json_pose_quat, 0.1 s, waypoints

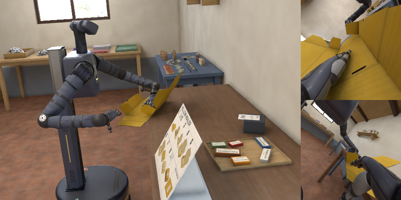R 219 -219 811, 22 55 -80, 28 75 59, 96, tips 15 -13 123, 21 101 126, 4 106 125, -13 107 122, -28 105 102. L 471 126 736, -8 -33 -94, 25 91 -34, 30, tips 56 -104 74, 27 -143 98, 4 -153 102, -18 -145 97, -40 -123 85. Base. Camera 386 -2010 1517, 4 95 -31, 100 -6 -6
{"right": {"position": [0.219, -0.219, 0.811], "rotation": [0.060, 0.169, 0.934, 0.307], "gripper": 0.096, "thumb": [0.015, -0.013, 0.123], "index": [0.021, 0.101, 0.126], "middle": [0.004, 0.106, 0.125], "ring": [-0.013, 0.107, 0.122], "little": [-0.028, 0.105, 0.102]}, "left": {"position": [0.471, 0.126, 0.736], "rotation": [0.016, -0.132, -0.977, 0.170], "gripper": 0.030, "thumb": [0.056, -0.104, 0.074], "index": [0.027, -0.143, 0.098], "middle": [0.004, -0.153, 0.102], "ring": [-0.018, -0.145, 0.097], "little": [-0.040, -0.123, 0.085]}, "base": [0.000, 0.000, 0.000]}

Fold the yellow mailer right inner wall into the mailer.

{"right": {"position": [0.211, -0.199, 0.811], "rotation": [0.061, 0.167, 0.929, 0.325], "index": [0.021, 0.105, 0.124], "middle": [0.004, 0.107, 0.125], "ring": [-0.013, 0.108, 0.121]}, "left": {"position": [0.471, 0.127, 0.732], "rotation": [0.016, -0.132, -0.979, 0.157], "gripper": 0.014, "index": [0.027, -0.142, 0.098], "middle": [0.003, -0.146, 0.110], "little": [-0.040, -0.123, 0.084]}}
